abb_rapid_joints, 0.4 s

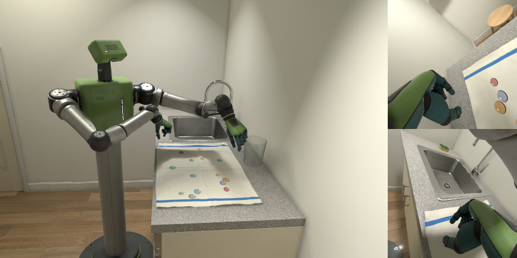R joints 69 -15 -87 103 75 -62 8, 158 278 95, -15 1 -99, -35 94 6, 17, tips 15 24 125, 15 69 126, 6 44 74, -10 40 66, -22 39 59. L joints 64 56 -42 87 53 -80 5, 639 438 189, 3 26 -96, -99 14 1, 16, tips 15 -25 124, 15 -68 125, 7 -43 74, -10 -40 66, -22 -39 60. Camera 1493 -336 701, -79 50 -36, 52 86 4
T_ROB_R: MoveAbsJ [69.3,-15.0,-86.9,103.5,75.0,-61.7,7.7], vmax, fine, tool0;
T_ROB_R: g_MoveTo 17.0;
T_ROB_R: Set_thumb [15.2,24.4,124.8];
T_ROB_R: Set_index [15.3,69.0,125.7];
T_ROB_R: Set_middle [6.3,43.8,74.4];
T_ROB_R: Set_ring [-9.6,40.3,66.2];
T_ROB_R: Set_little [-21.5,38.9,59.4];
T_ROB_L: MoveAbsJ [63.6,56.1,-41.9,87.1,52.7,-80.1,5.3], vmax, fine, tool0;
T_ROB_L: g_MoveTo 16.1;
T_ROB_L: Set_thumb [15.2,-24.7,124.2];
T_ROB_L: Set_index [14.9,-68.3,125.1];
T_ROB_L: Set_middle [6.5,-43.2,73.8];
T_ROB_L: Set_ring [-10.1,-40.1,65.8];
T_ROB_L: Set_little [-21.7,-38.9,59.5];

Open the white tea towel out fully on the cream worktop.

T_ROB_R: g_MoveTo 16.9;
T_ROB_R: Set_thumb [14.9,23.7,124.8];
T_ROB_R: Set_index [15.2,68.6,125.7];
T_ROB_R: Set_middle [6.2,43.5,74.3];
T_ROB_R: Set_ring [-9.6,40.3,66.4];
T_ROB_R: Set_little [-21.3,39.0,58.8];
T_ROB_L: MoveAbsJ [71.2,55.8,-51.7,85.2,51.4,-77.8,5.4], vmax, fine, tool0;
T_ROB_L: g_MoveTo 16.5;
T_ROB_L: Set_thumb [14.9,-24.5,124.3];
T_ROB_L: Set_index [14.7,-68.6,125.1];
T_ROB_L: Set_middle [6.5,-43.2,73.9];
T_ROB_L: Set_ring [-10.1,-40.2,65.8];
T_ROB_L: Set_little [-21.2,-39.1,59.2];
